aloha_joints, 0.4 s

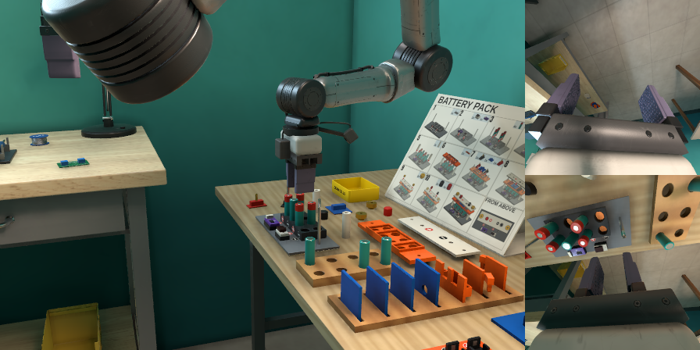R joints -13 32 -39 118 15 -87 16, 222 -188 136, 0 0 -100, -51 86 0, 33. L joints 38 35 -43 117 56 -115 57, 442 193 394, 0 0 -100, 0 100 0, 94. Torso joints 583. Base. Camera 56 836 439, 22 -94 -26, -97 -23 -1
[0.669, 0.613, -0.753, 2.047, 0.982, -2.007, 0.996, 1.00, -0.219, 0.556, -0.684, 2.056, 0.261, -1.524, 0.275, 0.35, 0.583, 0.000, 0.000, 0.000]

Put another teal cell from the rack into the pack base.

[0.670, 0.613, -0.753, 2.046, 0.981, -2.007, 0.996, 1.00, -0.216, 0.352, -0.836, 1.980, 0.064, -1.578, 0.357, 0.35, 0.583, 0.000, 0.000, 0.000]
